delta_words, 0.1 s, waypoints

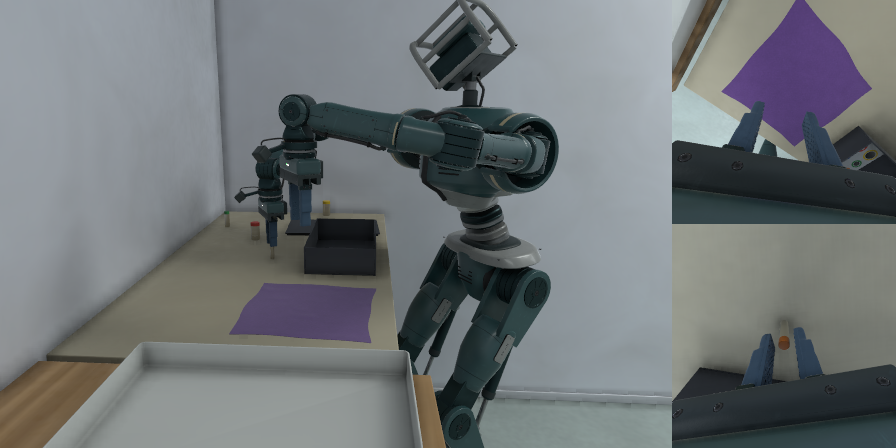R -185 409 1386, 0 100 0, -37 0 93, 24. L -72 239 980, 0 100 0, -41 0 91, 45. Base. Camera 1284, 0 25 97, 100 0 0

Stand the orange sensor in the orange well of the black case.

R down 5 tipaway 0 open 1 L left 1 tipaway 0 B500501501
